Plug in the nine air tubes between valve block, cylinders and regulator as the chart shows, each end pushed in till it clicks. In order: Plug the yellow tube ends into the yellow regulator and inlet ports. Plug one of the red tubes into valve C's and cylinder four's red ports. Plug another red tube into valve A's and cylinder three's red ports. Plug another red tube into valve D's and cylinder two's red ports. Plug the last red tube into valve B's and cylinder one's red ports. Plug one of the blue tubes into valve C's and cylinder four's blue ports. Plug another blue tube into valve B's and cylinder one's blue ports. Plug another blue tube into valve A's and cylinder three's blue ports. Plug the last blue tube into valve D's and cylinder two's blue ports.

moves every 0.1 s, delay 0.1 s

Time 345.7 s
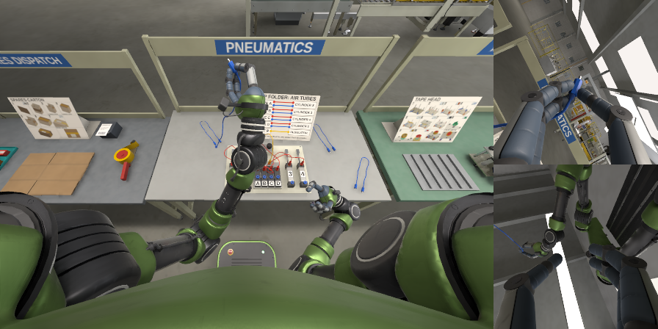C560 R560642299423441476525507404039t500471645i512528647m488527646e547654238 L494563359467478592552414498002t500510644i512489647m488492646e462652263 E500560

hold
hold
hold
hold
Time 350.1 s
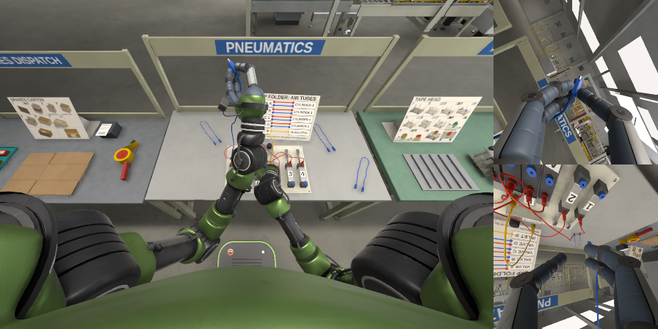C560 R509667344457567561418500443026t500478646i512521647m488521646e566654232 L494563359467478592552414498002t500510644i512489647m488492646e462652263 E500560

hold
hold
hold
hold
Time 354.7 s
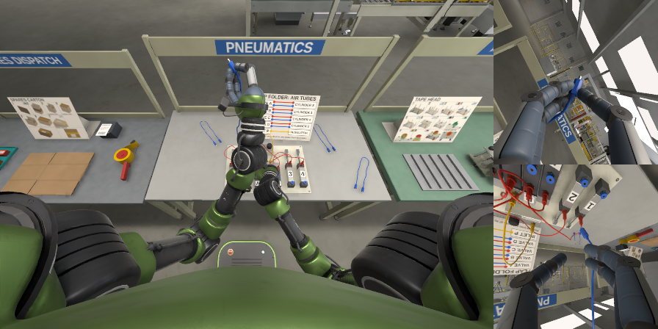C560 R508669345457565563420505441026t500478646i512521647m488521646e566653231 L494563359467478592552414498002t500510644i512489647m488492646e462652263 E500560

R479528506525480490500
R479527509522479491500
R479525512518481493500
R482520513511486495500
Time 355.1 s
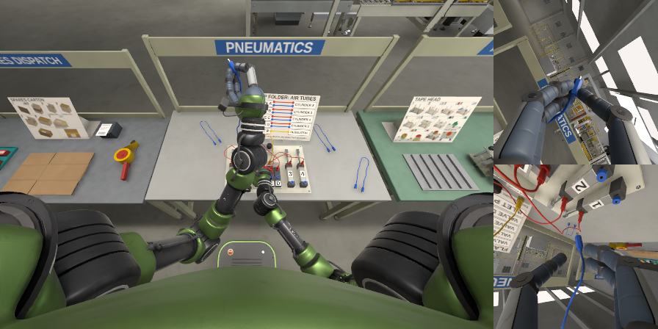C560 R501679348449552569437532429026t500478646i512521647m488521646e570652228 L494563359467478592552414498002t500510644i512489647m488492646e462652264 E500560

R485514512
R491507508
R495503504
hold
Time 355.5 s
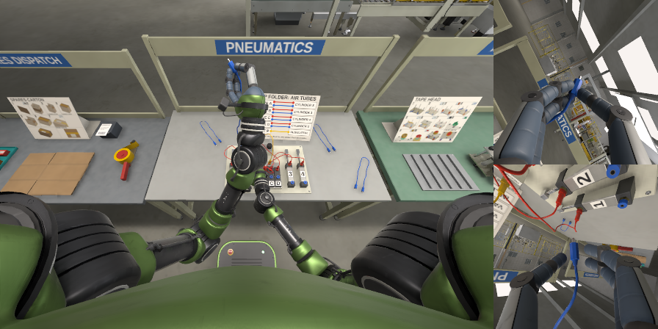C560 R497684352444549567445539426026t500478646i512521647m488521646e567653230 L494563359467478592552414498002t500510644i512489647m488492646e462652263 E500560

R499499500
hold
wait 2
R501499499t500506500i500495500m500495500
R502499498500501499500
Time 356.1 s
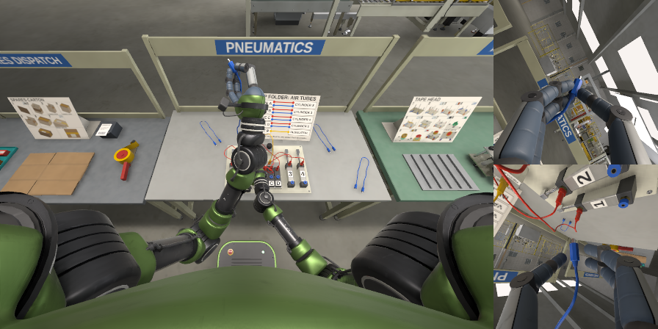C560 R496684353444549567445539426026t500478646i512521647m488521646e566653231 L494563359467478592552414498002t500510644i512489647m488492646e462652263 E500560

Rt500506500i500495500
Rt500506500i500494500m500495500
Rt500506500i500495500m500495500
Rt500506500i500494500
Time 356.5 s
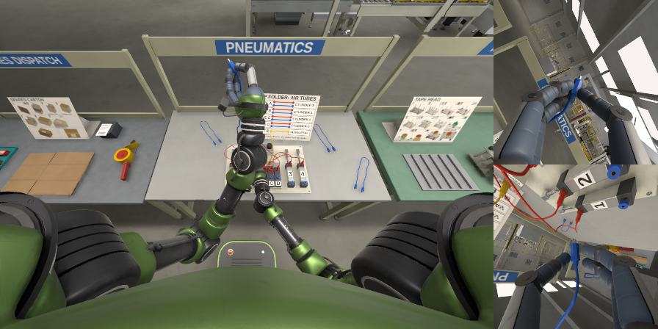C560 R497684352445549568445539427015t500484646i512516647m488516646e566653231 L494563359467478592552414498002t500510644i512489647m488492646e462652264 E500560

Ri500497500m500495500
Rt500500499i500499499m500495500
Rm500495500
Rt500508496i500493497m500497498
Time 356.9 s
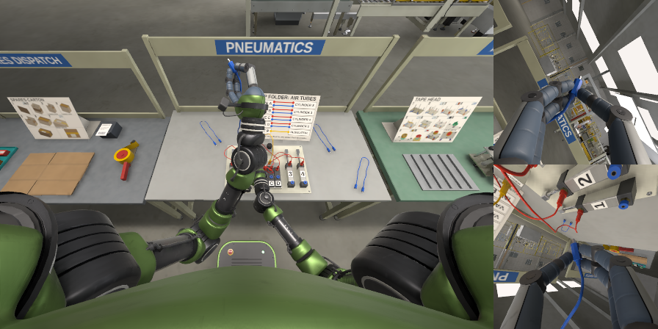C560 R497684352445549568444539427008t500488646i512513648m488512647e566653231 L494563359467478592552414498002t500510644i512489647m488492646e462652263 E500560

Rt500515494i500489496m500494496
Rt500516494i500489496m500494496
Rt500513495i500488496m500493497
Ri500488496
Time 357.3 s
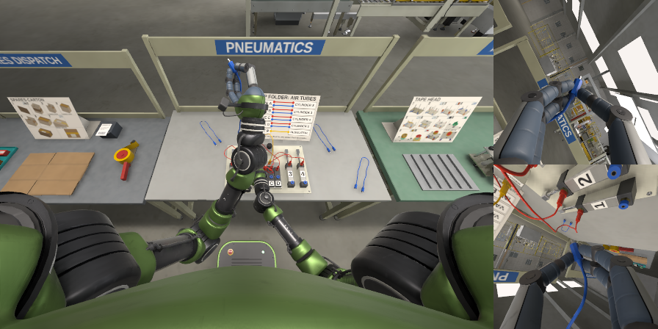C560 R497684352445549568444539427004t500490645i512513647m488510646e566653231 L494563359467478592552414498002t500510644i512489647m488492646e462652263 E500560

R502500499499501500500 L500501499499500499500
R513499500493508501500 L504511500494505490500
R527499500485517502500 L509523502488512480500
R537499500477523503500 L512533503483516472500
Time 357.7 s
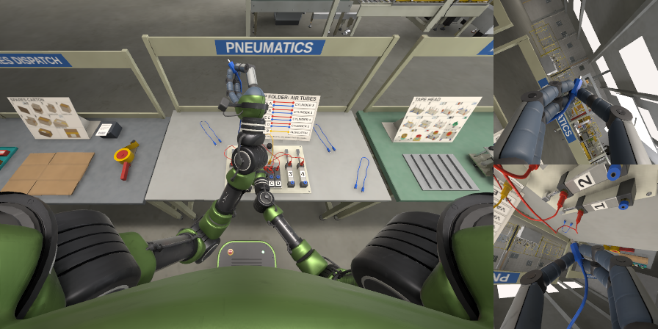C560 R498684352447550568443538427004t500491645i512513647m488510646e566653231 L494564359468481593549413499002t500510644i512489647m488492646e462652263 E500560

R540500500472524504500t500512495i500487495m500492497 L513538504480517469500
R539501500468522505500t500514493i500486494m500491496 L514540505478515468500
R538501501466519507500t500515493i500484494m500489496 L514541506477514468500
R537500501464515508500t500516492i500484493m500489495 L515541507476512468500
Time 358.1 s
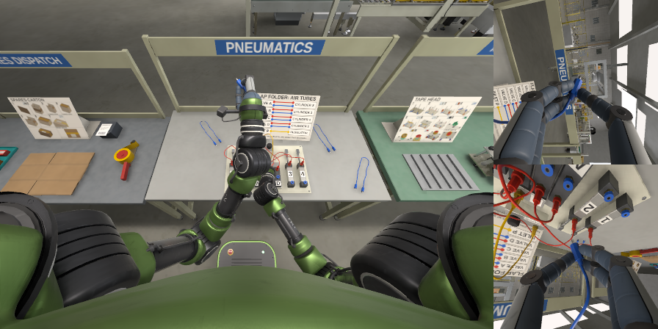C560 R512684353462568563422513438004t500491645i512513647m488510646e563654233 L499578361485511598517402513002t500510644i512489647m488492646e462652263 E500560

R537500501464511510500 L515542506475511468500
R537500502463506512500 L516543506473508469500
R536500502464503514500 L516544506472507470500
R535500503464499516500 L517545507470505471500
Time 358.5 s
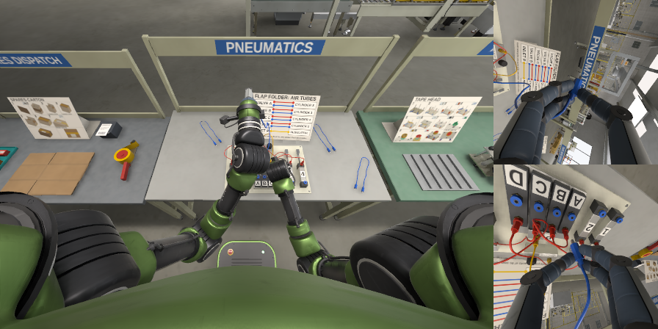C560 R525686353460585535415480452003t500491644i512513647m488509645e556655245 L505593364509540591483411541002t500510644i512489647m488492646e464652265 E500560

R533501503465495517500 L516546508469503472500
R530500503466492518500 L516546508468501473500
R528500503468491518500 L516546508467499475500
R531499502473492517500 L516546508465498477500
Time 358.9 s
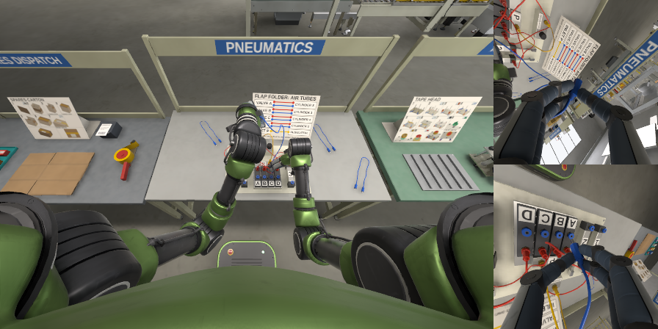C560 R536686353443582496424445465003t500491644i512513647m488509645e556653266 L511610366531563571459442570002t500510644i512489647m488492646e465650270 E500560

R537500501478494514500t500514493i500485494m500491496 L516545508464497480500
R550501500488497509500t500511496i500488496m500494498 L516544508463495482500
R562502499497499503500t500511495 L515543507462494485500
R571503499503500499500 L514541507461493487500
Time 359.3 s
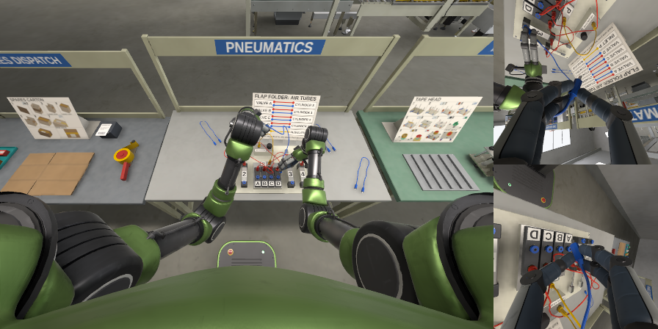C560 R549686353430565470439424478003t500491645i512513647m488509645e562648281 L518627369548577542447488584002t500510644i512489647m488492646e467646278 E500560

R573505499t500512495i500487495m500492497 L514540506460493490500
R571509499499500499500t500513494i500486494m500491496 L513540506460493493500
R566513500495499501500t500515493i500484494m500490496 L513542505461493496500
R549517501492498503500t500516492i500484493m500489495 L515551501472494498500
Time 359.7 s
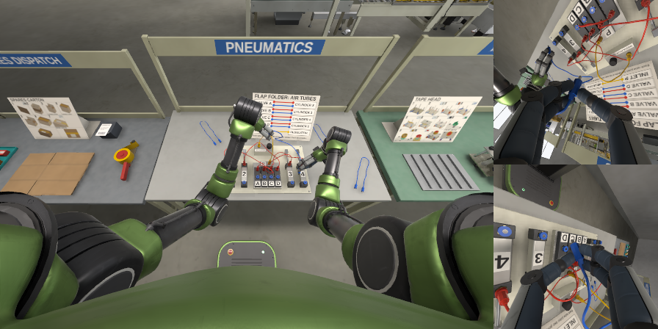C560 R574688354430565471439424477003t500491645i512513648m488510646e571645285 L524643371557582507441535573002t500510644i512489647m488492646e469640291 E500560

R529519500492497504500 L518563496
R511517498505496501500t500514493i500485494m500491496 L519572486
R502513494520497497500t500512495i500487495m500493497 L517573478501500499500
R498509491533498494500t500511495i500488495 L513572471503500499500
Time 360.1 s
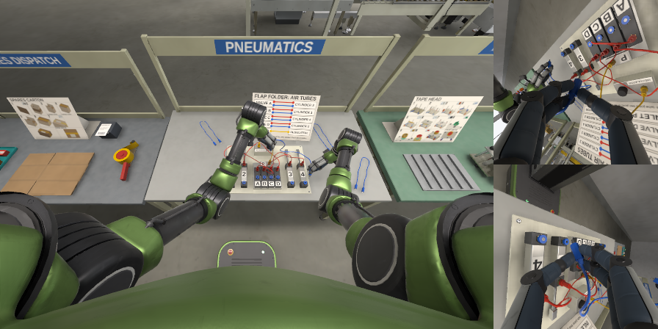C560 R587695353428560464443420481003t500491645i512513647m488509645e578639291 L530663369559580489438553558002t500510644i512489647m488492646e470638292 E500560

R497506489537498493500t500512495i500486495m500492497 L510571468505500498500
R496507489538499493500t500514493i500485494m500491496 L507565471513499497500
R497509489538500493500t500516492i500484493m500489495 L504557477522499496500
R497512489536502494500 L501543484527499495500
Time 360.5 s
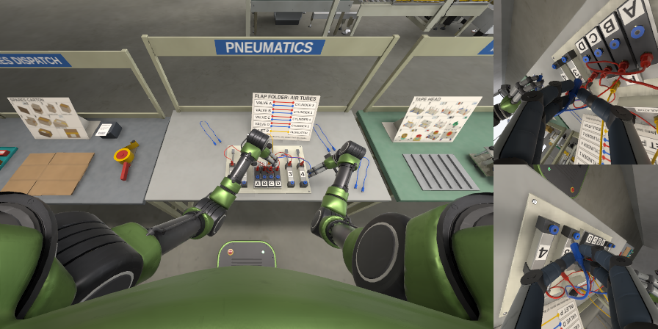C560 R587698352434575491439440449003t500491645i512513648m488510646e571650273 L535688361560580494439551561002t500510644i512489647m488492646e467646280 E500560

R497511488534504494500 L499531488526500495500
R497508489525504496500m500490496 L499518492519501496500
R498504492515503497500 L499509495512501498500
Rt500514493i500485494m500491496
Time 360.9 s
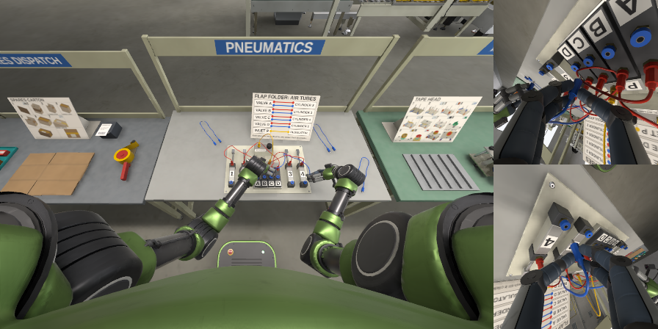C560 R587702349440577523433469432003t500491645i512513647m488509645e560655252 L535702357564575516441534573002t500510644i512489647m488492646e459652265 E500560

Rt500511495i500488495m500493497
R500500500501500500500
hold
hold
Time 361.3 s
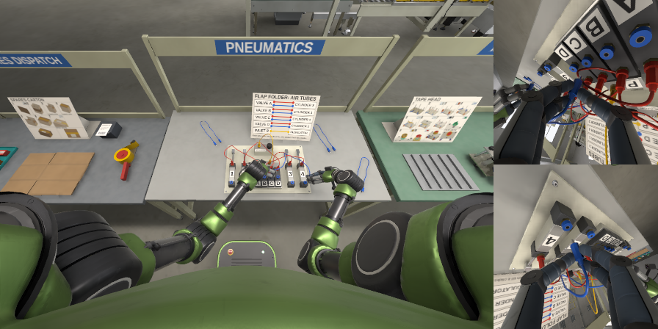C560 R587703349441576528432473431003t500491645i512513647m488510645e558655249 L535702357564574519442531575002t500510644i512489647m488492646e458653263 E500560

hold
hold
hold
R498499500
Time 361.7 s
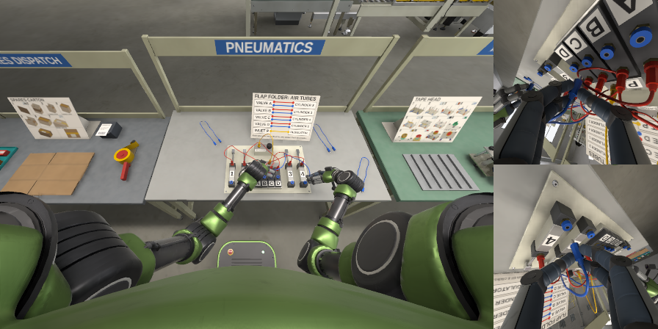C560 R587703349441576529432473431003t500491645i512513647m488510645e558655249 L535702357564574520442531575002t500510644i512489647m488492646e458653263 E500560

hold
hold
R499499498
hold
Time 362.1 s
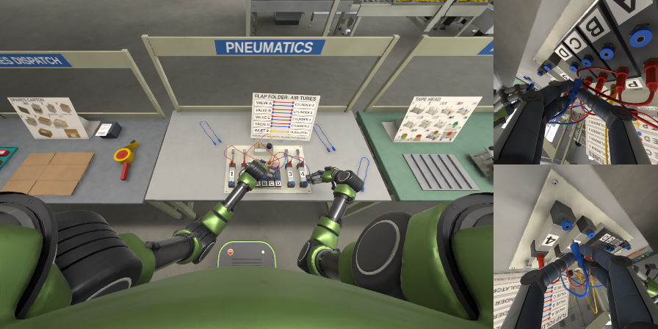C560 R586703349441576529432473431003t500491645i512513647m488510645e558655249 L535702357564574520442531575002t500510644i512489647m488492646e458653263 E500560

hold
hold
hold
hold
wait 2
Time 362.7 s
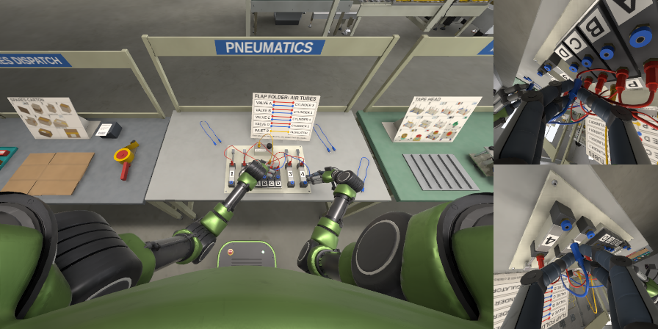C560 R587703348441576529432473431003t500491645i512513647m488510645e558655249 L535702357564574520442531575002t500510644i512489647m488492646e458653263 E500560

hold
R500507499503500504500 L499507499
R501515498505500507500 L498515499499500500500
R501519498 L498518499
R501515499 L499515499
R500511499501500501500 L499511499
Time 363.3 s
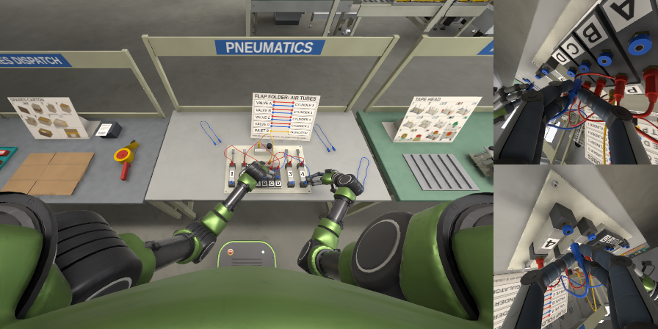C560 R587707348437571531434472430003t500491645i512513647m488510645e559655250 L535706357564574519442532575002t500510644i512489647m488492646e458653263 E500560

R500508499 L499508499
R499507499 L499507500
R499506500 L499507500
R499507500 L499508500
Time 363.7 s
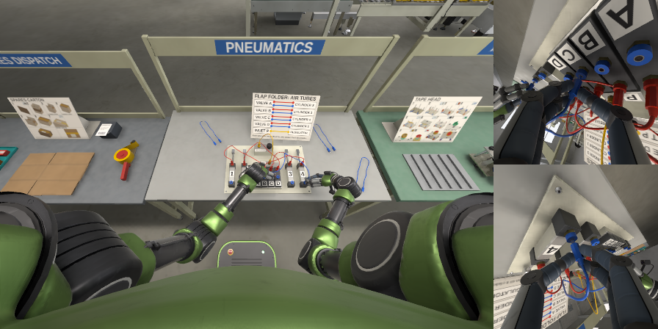C560 R587711348436570532434472430003t500491645i512514648m488510645e559655250 L535710357564574519442532575002t500510644i512489647m488492646e459652264 E500560

R499508500t500512494i500486494m500492497 L499509500
R499510500t500514493i500485494m500491496 L500511500
R499511500t500515493i500483494m500489496 L500512500
R499512500499500500500i500483493 L500513500
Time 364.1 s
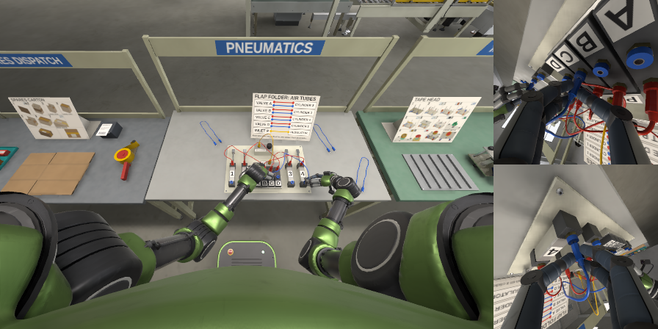C560 R588712350436570532434472430003t500492644i512514647m488510645e560655252 L536711358565573519442532575002t500509644i512488647m488492645e459652266 E500560

R498513500 L499514500
R499510500 L500511500
hold
hold
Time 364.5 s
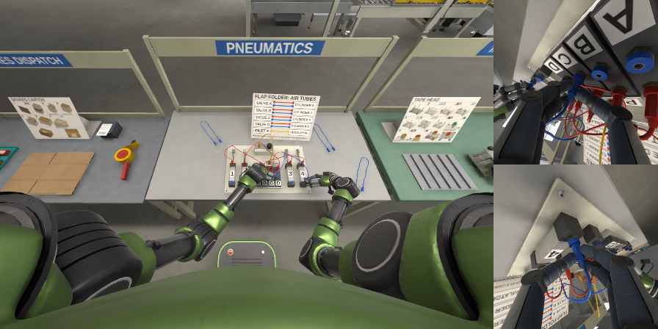C560 R588713350436569532434472430002t500493644i512515647m488510645e561655253 L536713359565573519442532575002t500509643i512488647m488492645e460652267 E500560

hold
R498507500t500511494i500484494m500491496 L500508500t500488495i500515494m500509496
R498505500t500501498i500493497m500499499 L500506500t500498499i500505497m500501499
R499504500t500489501i500503499m500508501 L499505500t500510502i500495499m500491501
R501502499t500485502i500506499m500511501 L498504499t500514502i500492499m500488501
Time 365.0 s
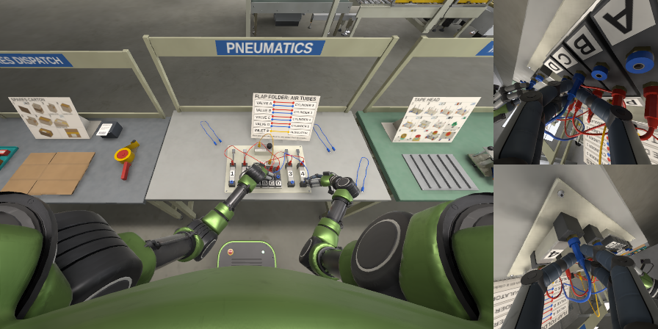C560 R588713350436570532434472430003t500493643i512515647m488511645e561655253 L536712359565573519442532575002t500509643i512487647m488491645e460652266 E500560

R508496495t500484503i500507500m500511502 L492497497t500515502i500491500m500487502
R517485490t500491501m500508501 L484488494t500512501i500493500m500488501
R528470483502502498500t500497500i500502500m500505500 L473474490t500508500i500497500
R533459479504505496500 L464465486t500505500m500498500
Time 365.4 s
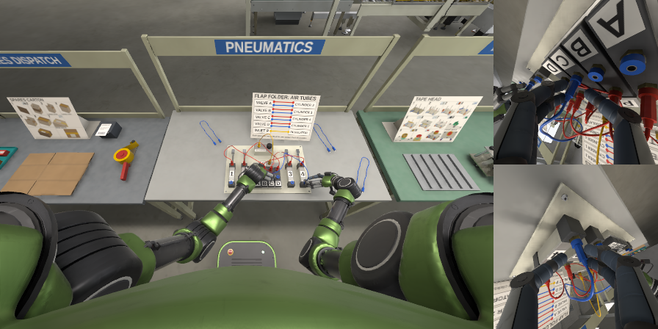C560 R589712347436570532434471430028t500477646i512521646m488523647e560655250 L533712356564574519442532575027t500523645i512479646m488478647e457653262 E500560

R523445481507506491500m500499499 L456457483500499500500i500501500m500501500
R506435489510505488500m500497500 L453453480499498501500t500497500m500503500
R486429498512502487500 L452452476497498502500t500495500m500503500
R471429506512499488500 L453451473495499503500
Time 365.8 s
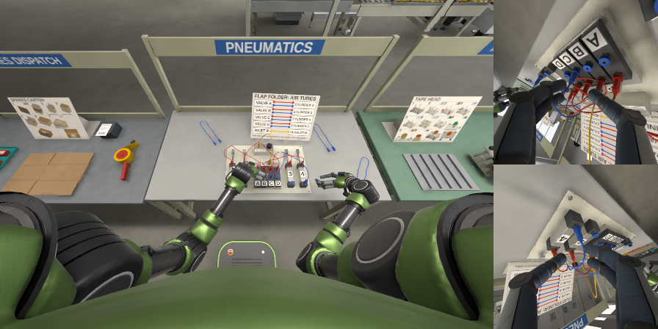C560 R598695342444573541428482433028t500477645i512522646m488524646e556655246 L519698352564574519441532574033t500527645i512478646m488476647e450655254 E500560

R460432511512496489500 L454452471494500503500
R453435514511494491500m500499500 L454452470493501503500
R448441516511493494500 L452453472493501503500
R444445517511492496500 L449454476493501503500
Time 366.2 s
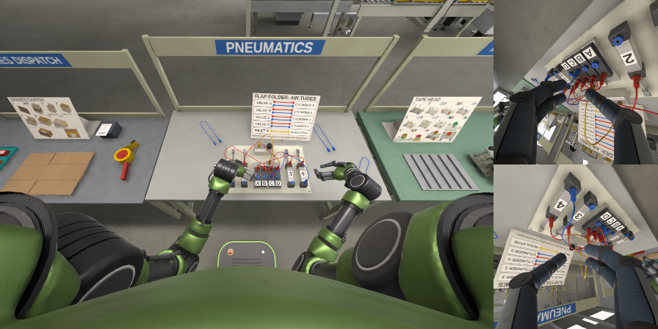C560 R587671346454574549429503430027t500477645i512522646m488522647e551655239 L503681342561578516439534571027t500523645i512479646m488478647e445655245 E500560

R440451518510491498500 L445457482495501503500
R437456519509490499500 L442459487498500503500
R434461521508489500500 L439462491501500503500
R432466521507489502500 L437464495504499503500
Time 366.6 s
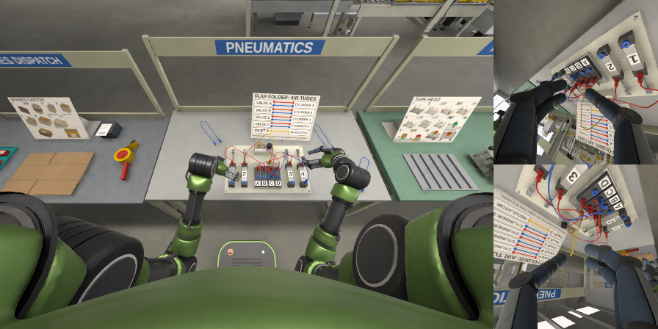C560 R567653353452570553437514424027t500477645i512522646m488521647e553655238 L484666335559580511438536570027t500522645i512479646m488478647e445655243 E500560

R430471522506488503500 L435467499507498504500
R429477522505488504500 L434469504510497505500
R427485523503488504500 L433473509512497506500
R426493523500489505500 L433477515513497507500
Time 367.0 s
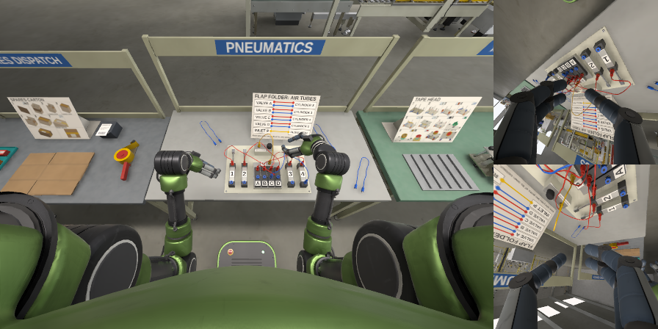C560 R543643360443565551447519417027t500477645i512522646m488521647e556655245 L462654334555581518435529571027t500522645i512479646m488478647e446655243 E500560

R426504524497490504500 L434482521513497508500
R427513524494490504500 L435487527512497509500
R430524523492491503500 L438493532510497509500
R435531521490492502500 L442497535508498508500
